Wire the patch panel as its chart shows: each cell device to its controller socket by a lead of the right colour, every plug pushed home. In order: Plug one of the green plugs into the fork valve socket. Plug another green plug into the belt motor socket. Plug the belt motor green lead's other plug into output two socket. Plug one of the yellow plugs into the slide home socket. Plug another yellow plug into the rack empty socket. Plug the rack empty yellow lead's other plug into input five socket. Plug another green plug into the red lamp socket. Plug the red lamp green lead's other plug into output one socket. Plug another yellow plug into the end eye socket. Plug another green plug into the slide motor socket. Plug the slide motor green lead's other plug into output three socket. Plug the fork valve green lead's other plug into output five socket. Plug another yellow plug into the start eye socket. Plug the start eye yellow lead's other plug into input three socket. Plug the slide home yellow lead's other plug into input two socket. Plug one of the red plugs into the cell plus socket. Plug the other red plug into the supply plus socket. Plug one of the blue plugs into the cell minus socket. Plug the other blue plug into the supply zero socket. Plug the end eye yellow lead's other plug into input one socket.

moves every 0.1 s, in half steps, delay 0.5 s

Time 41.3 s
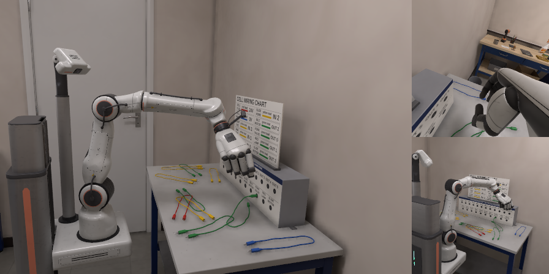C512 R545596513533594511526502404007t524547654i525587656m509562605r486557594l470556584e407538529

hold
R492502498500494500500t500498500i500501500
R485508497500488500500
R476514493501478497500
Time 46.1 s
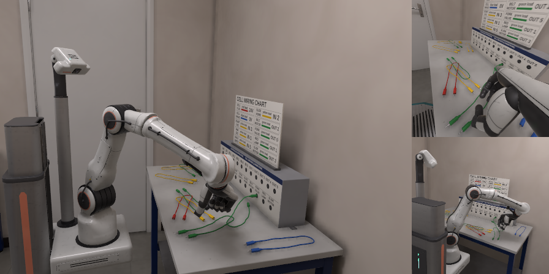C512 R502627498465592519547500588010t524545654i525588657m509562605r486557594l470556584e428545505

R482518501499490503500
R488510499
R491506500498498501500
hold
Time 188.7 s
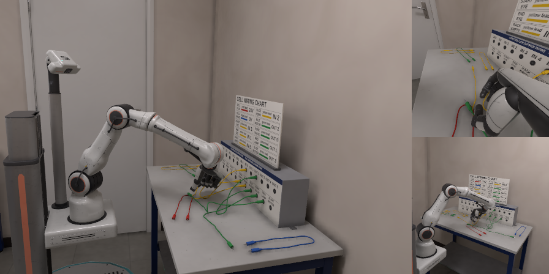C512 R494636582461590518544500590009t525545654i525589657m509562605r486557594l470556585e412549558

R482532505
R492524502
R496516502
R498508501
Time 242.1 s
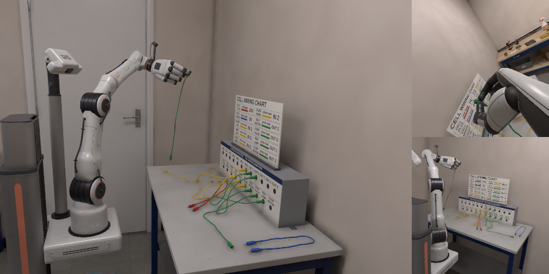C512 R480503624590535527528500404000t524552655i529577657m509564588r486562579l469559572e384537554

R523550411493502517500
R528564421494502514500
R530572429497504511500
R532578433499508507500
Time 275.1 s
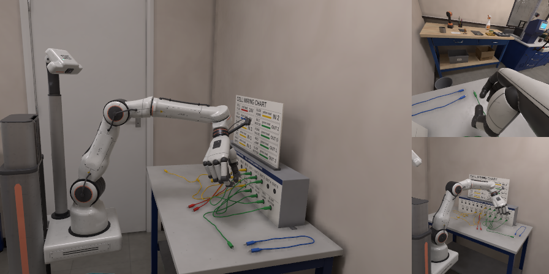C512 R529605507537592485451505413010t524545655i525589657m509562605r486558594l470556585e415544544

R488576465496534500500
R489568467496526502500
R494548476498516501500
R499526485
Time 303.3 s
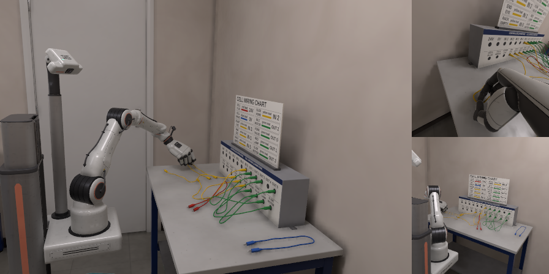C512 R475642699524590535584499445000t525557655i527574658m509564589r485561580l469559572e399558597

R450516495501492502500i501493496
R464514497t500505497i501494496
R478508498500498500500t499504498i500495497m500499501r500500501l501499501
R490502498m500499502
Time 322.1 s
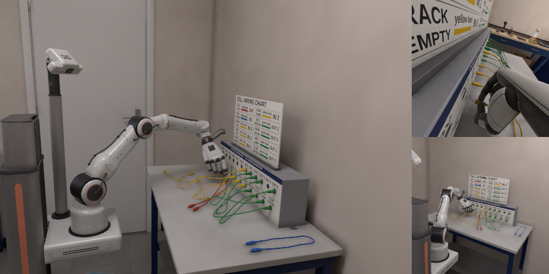C512 R531636635534594505518499402000t521553654i526577657m509565588r486561579l469559572e426566590

R505498502
R507498501
R506498499
R504498498
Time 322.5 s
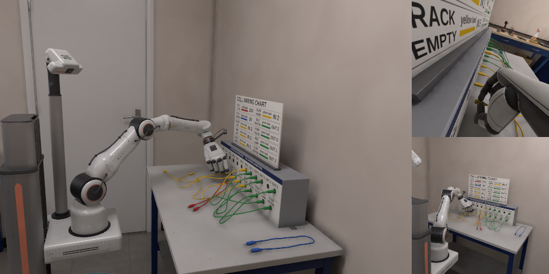C512 R532635635533594506519499402000t521552654i527577657m509565588r486561579l469559572e427568590

Rt503511495i502488493
Rt503513494i502486491
Rt503515493i502484490
R502498499t503519491i503481488
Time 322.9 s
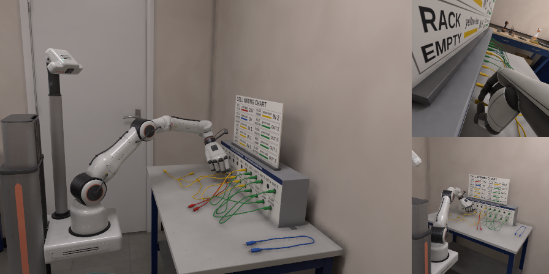C512 R534635636533594506519499402000t521552654i527577657m509565588r486561579l469559572e428569591

R504498500500504500500t504520489i503480486
R508496502500506500500t504520489
R513498502499506498500
R512498501
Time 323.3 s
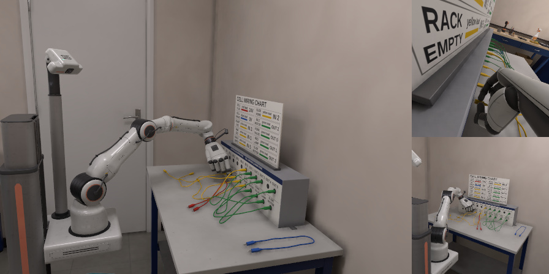C512 R534635636533594506519499402000t521552654i526577657m509565588r486561579l469559572e429569591

R512496501500502500500
R514496501500502500500
R514498501
R514496501t508520490i503480487
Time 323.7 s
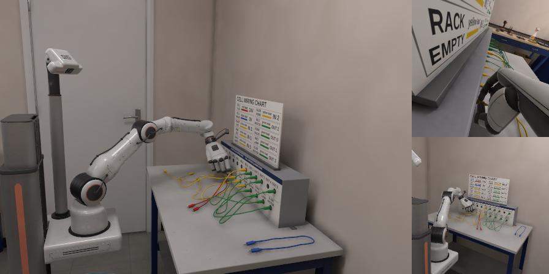C512 R535635636533594505516499401000t521553654i527577657m509565588r486561579l469559572e431573593

hold
hold
hold
R504498498t504510496i501489494
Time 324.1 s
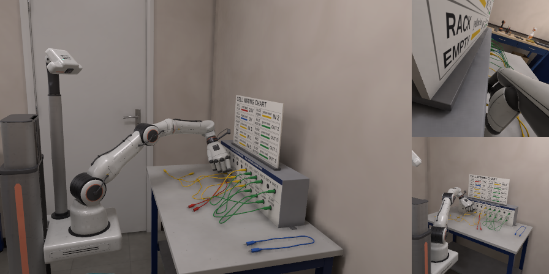C512 R536635637533594504514499401000t519554653i527578657m509565588r486561579l469559572e432576594

Rt500499500i500499500
R501498497i500501500
R498498496t501498500i501502500
R491500496500496500500t500498500i500502500
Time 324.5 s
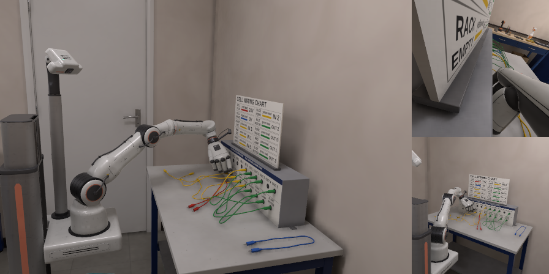C512 R537636637534594504514499401000t519554654i527578657m509565588r486561579l469559572e433577595

R482500492500492500500t500497500i500503500
R474498489500490500500t502492501i498508499m500498506r500498505l501498504
R472496490500488500500t504493501i498507499m500499508
R477496492500490500500t505497501i499503500m500499508r500497509l501497508
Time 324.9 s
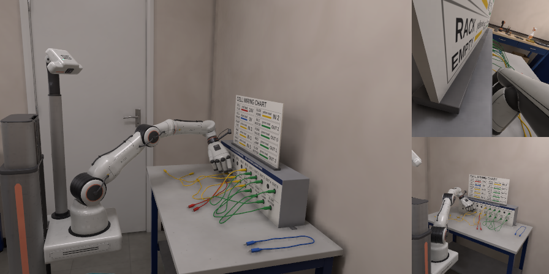C512 R537635637534594504514499401000t518553654i527579657m509565588r486561579l469559572e432576594

R482498492501494502500t503501500m500500509r500499506l500499505
R489498492501496502500i500499500m499499508r500501505l500500504
R493496495m499500503r500500503l501500502
Rm500500503r500500503l501500502
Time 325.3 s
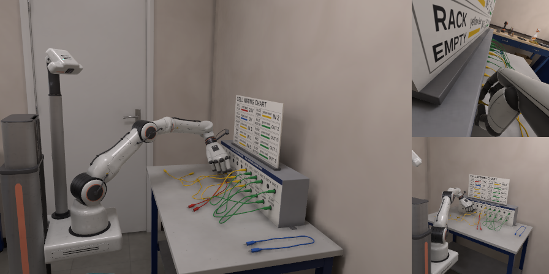C512 R534636636534594506520499402007t520547654i526586657m509563592r486560582l469558574e427567590

R499498498500500500500m500500502r500499502l501500502
Rr500499502l500500502
Rt501500500m500500501
R498496496t501499500i500501500r500499501l501499501
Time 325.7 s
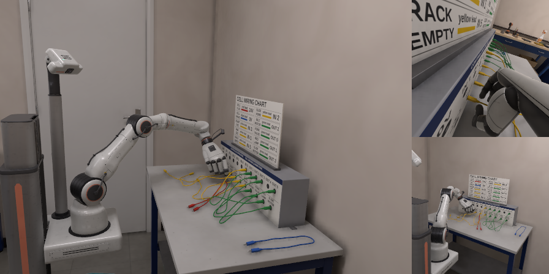C512 R530636635533594508525499403008t524546654i525587657m509562603r486559590l469556581e424563588

R494486497
R486472496
R474456498500496500500
R459444504502490499500
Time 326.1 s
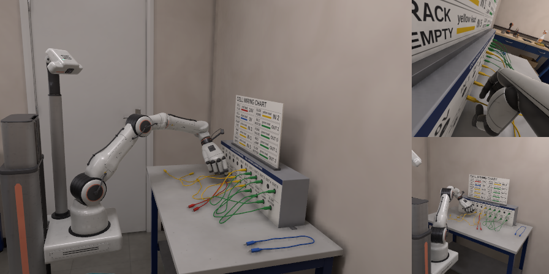C512 R530636635533594508525499403007t524546654i525587657m509562605r486558593l469556584e424563588

R440446514501480497500
R425460524501472497500
R422476528503468496500
R427486528503466496500
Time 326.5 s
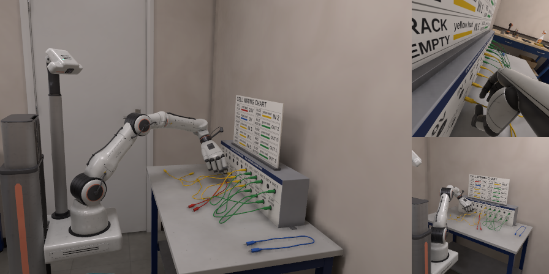C512 R527630635533594508526499404009t525545654i525588657m509562605r486557594l470555584e421560586

R430494526502466499500
R430498526502464499500
R432502525504464498500
R432510525504464500500
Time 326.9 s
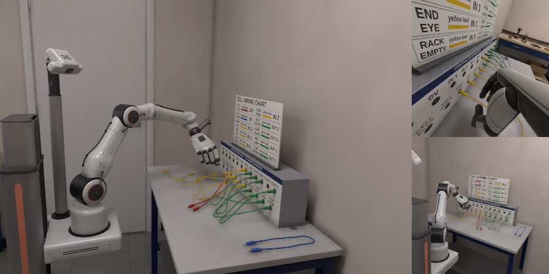C512 R512622640533593516545499411009t525545654i525588657m509562605r486557594l470555584e408549578

R435522526504466500500
R435536526504466500500
R445546525504470500500
R459548522504476500500
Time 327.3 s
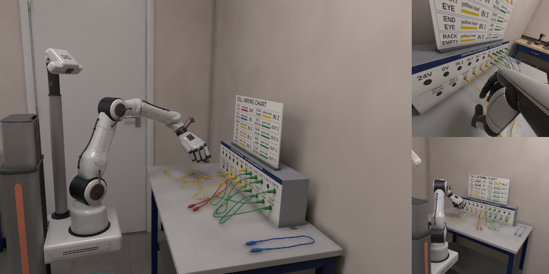C512 R499621647530592524565499424009t525545654i525588657m509562605r486557594l470555584e399543570

R477538517503486501500
R494522510503494501500
R503512505
R504506503
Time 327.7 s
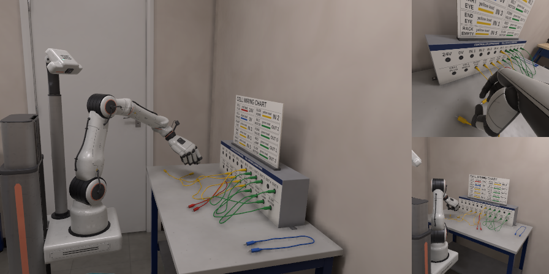C512 R483629654523591535584500445009t525545654i525588657m509562605r486557594l470555584e390539561

R500502500
hold
hold
hold
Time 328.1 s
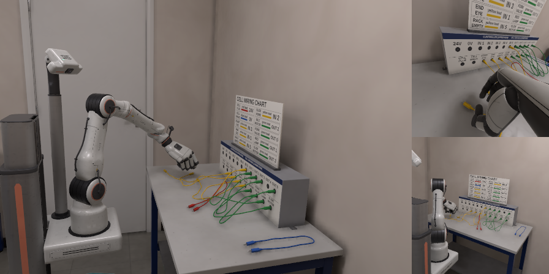C512 R480636658521590538587500451009t525545654i525588657m509562605r486557594l470555584e390539562

R506506506
R511516517
R516528526498500501500
R516536530
R512536523
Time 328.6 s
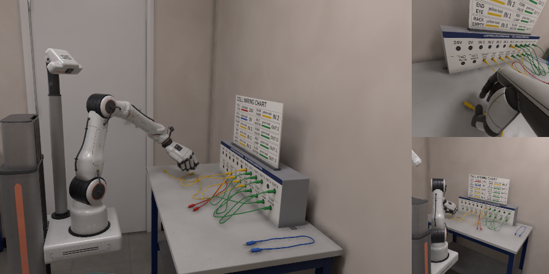C512 R479636658521590538587501451009t525545654i525588657m509562605r486557594l470555584e390539562

R507532512
R502524504
R500516500
R499506498
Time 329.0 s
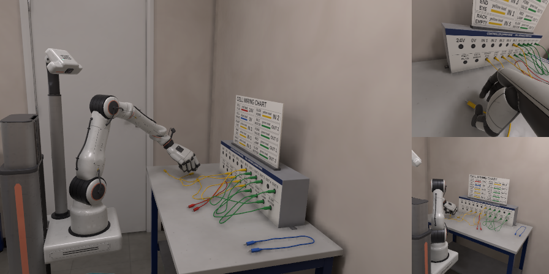C512 R482641662520591537587501451009t525545654i525588657m509562605r486557594l470555584e394542569

hold
Ri499501500
hold
Rt500503500i500498500
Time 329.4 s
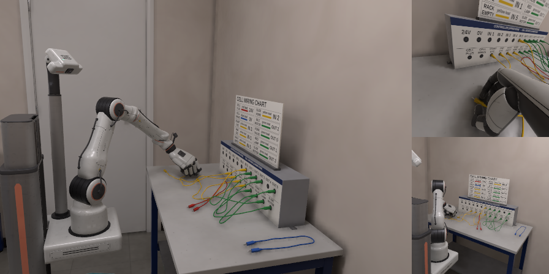C512 R484648665520591537587501451009t525545654i525588657m509562605r486557594l470555584e396544573

Rt499505501i500496501
hold
Ri500495500
Rt500502500i501495500
R501502497t500502500i501495500
R501502497t500503500i501495500
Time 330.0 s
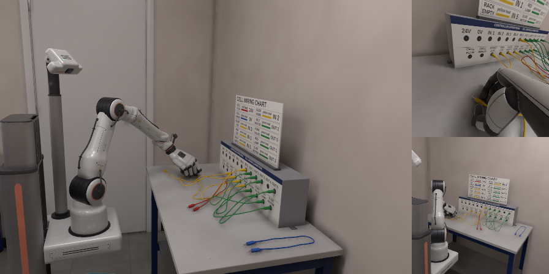C512 R484648665520591537587500451008t525546654i525588656m509562605r486557594l470555584e396544573

Rt500502498i500497498
Rt501510495i502490494m500500496r500501496l500501497
Rt502518490i503484489r500500496l501500496
Rt502519490i503483489m500500495r500500496l501501496
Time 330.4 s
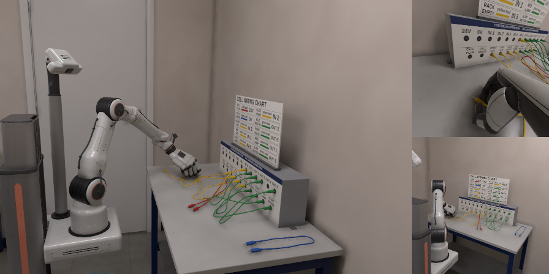C512 R484648666520591537587501451000t525551655i526582657m509562605r486557594l470555584e396544573

Rt503519491i504482490m500500495r500500496l501501496
Rt502515494i502485493r500500496
Rm500500496r500501496l500501497
Rt503517492i502484491m500500496r500501496l500501497
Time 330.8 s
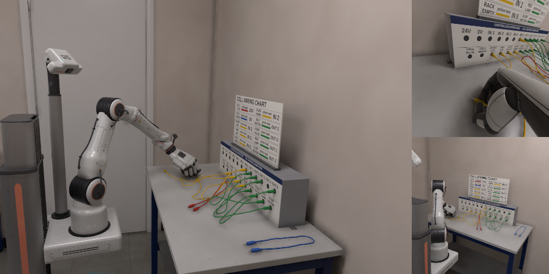C512 R484648666520591537587501451000t525552653i526579656m509562604r486557593l470555583e396544573

Rt504519490i502482489m500500496r500501496l500501497
Rm500500496r499501496l500501497
Rm500501496
Rr499502498l500501498
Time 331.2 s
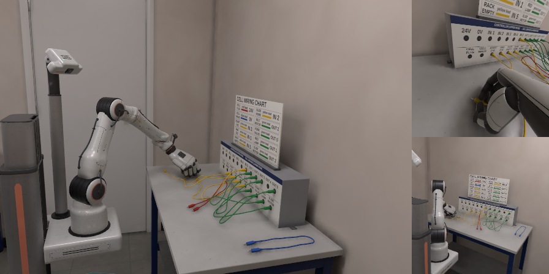C512 R484648665520591537587501451000t524553654i528578656m509562597r486557586l470557578e396544573

hold
hold
R499496498m500501499r500502499
R499486498
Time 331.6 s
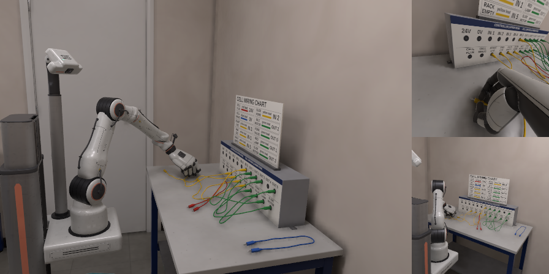C512 R484648665520591537587501451000t524553654i526578656m509562592r486558581l469558574e396544573

R502466495t503517491i503485491
R506446490502502499500t503513494i502488494m500501499r500501498l500501499
R511428483502508499500t502508496i501493496m500501498
R515412478504516498500t502508497m500500499
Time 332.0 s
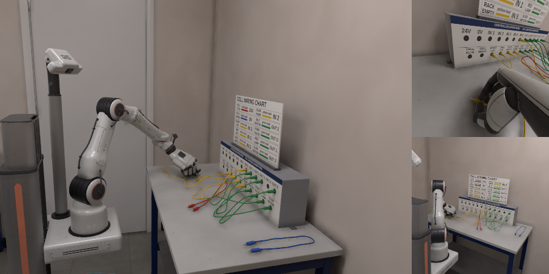C512 R484648665520591537587501451000t524553654i526578656m509563590r486560580l469559572e396544573

R519402472505522497500t503509496i502492496m500499500r499500500
R523402467504526495500t503511495i502490494m500499501l501499501
R528406460504528495500t503513493i503488493
R535416454504528495500t503515493i503486492m500500501
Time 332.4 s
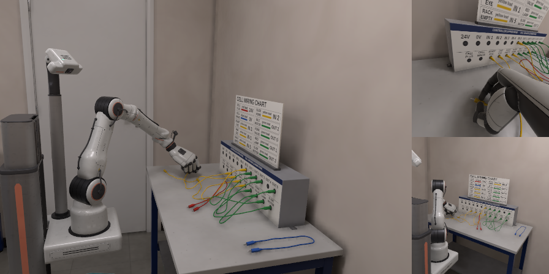C512 R485640664521590537586501450000t524553654i526578656m509565588r486562579l469560571e394542569

R544428442504530495500t503517491i503484490
R552444431503534494500t504519490i502482489
R557466424505534493500
R562484421505532493500t504520490i504481490
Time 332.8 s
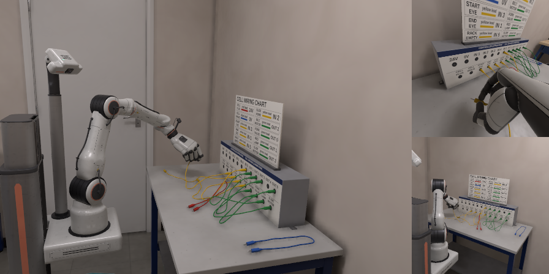C512 R490619658530588536577501436000t525553654i526578656m509564588r485562579l469560572e393540564

R563498419503530494500
R563506419501530493500
R564516420501528493500
R563524423501526493500
